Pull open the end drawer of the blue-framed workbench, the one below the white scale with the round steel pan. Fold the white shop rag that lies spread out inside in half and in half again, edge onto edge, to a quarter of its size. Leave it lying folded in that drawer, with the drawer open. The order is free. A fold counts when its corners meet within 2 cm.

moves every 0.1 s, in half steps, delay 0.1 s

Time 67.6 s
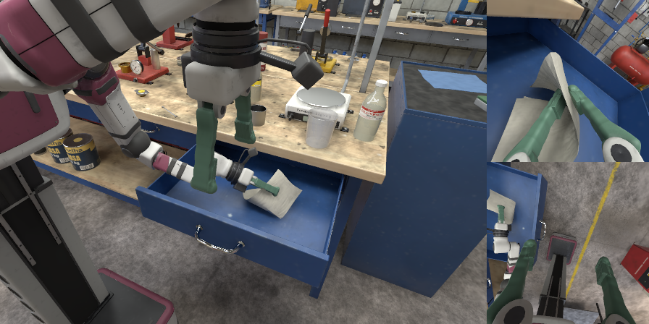C537 R496556320500600500459500409100e440520307 L530649407590541487520434427002e421617423

L487522501470480510500
L486524500470480510500
L484526498470480510500
L480528497470482510500
L476528495470482510500
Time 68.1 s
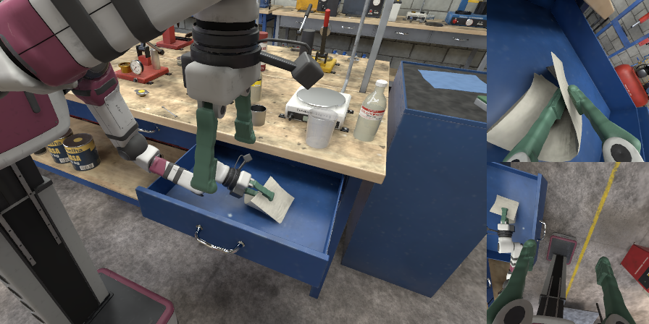C537 R496556320500600500459500409100e440520307 L525656407588547492539419457002e418617420

L473530495470480510500
L475528494473482510500
L484516496483490505500
L496506499
hold
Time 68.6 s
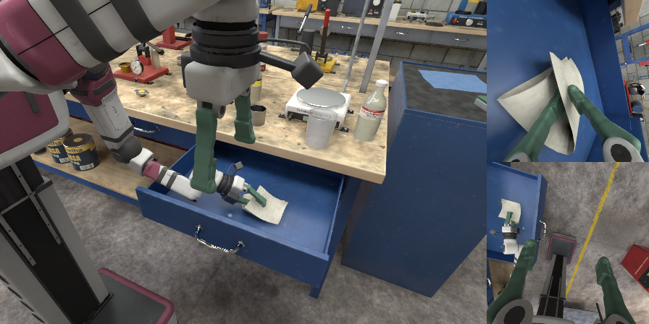C537 R495556320500600500459500409100e440520307 L520661406586551493548415478003e415618418

hold
hold
hold
L483502505
L469502511
L463500514
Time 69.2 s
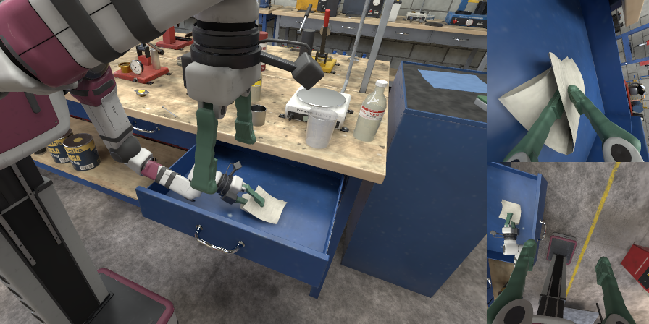C537 R496556320500600500459500409100e440520307 L517661407586551493548415478003e412618419

L464500515
L464502515
L467502512
L480500505
L493500501
